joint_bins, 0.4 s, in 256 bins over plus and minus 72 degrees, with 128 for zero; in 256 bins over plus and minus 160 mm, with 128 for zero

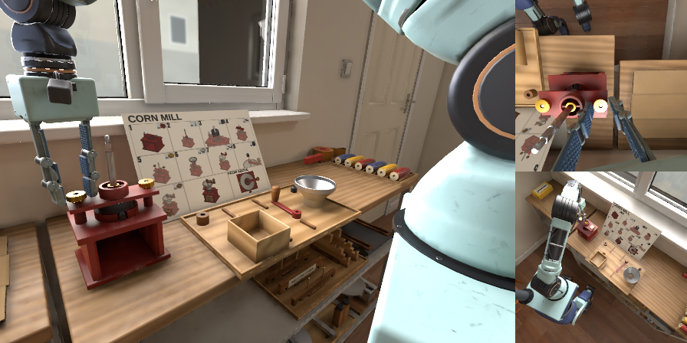R joints 8 44 32 84 -26 59 -148, 586 124 169, 0 0 -100, 3 100 0, 36. Torso joints 329. Base. Camera 101 312 358, 49 -81 -32, -84 -53 5

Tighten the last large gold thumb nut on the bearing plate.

128 129 128 127 128 129 127 1 128 128 128 128
